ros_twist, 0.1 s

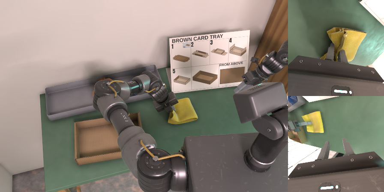R 560 -185 160, -2 50 -86, 29 -82 -49, 41. L 564 130 23, 9 -40 -91, 19 -89 41, 12. Base. Camera -242 295 1203, 61 -2 -79, -6 -100 -2

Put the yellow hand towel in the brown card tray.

right_twist: {linear: {x: 0.000, y: 0.000, z: 0.000}, angular: {x: 0.00, y: 0.00, z: 0.00}}
right_gripper: {position: 0.041}
left_twist: {linear: {x: -0.004, y: -0.002, z: 0.026}, angular: {x: 0.00, y: 0.00, z: 0.00}}
left_gripper: {position: 0.006}
cmd_vel: {linear: {x: 0.000, y: 0.000}, angular: {z: 0.00}}
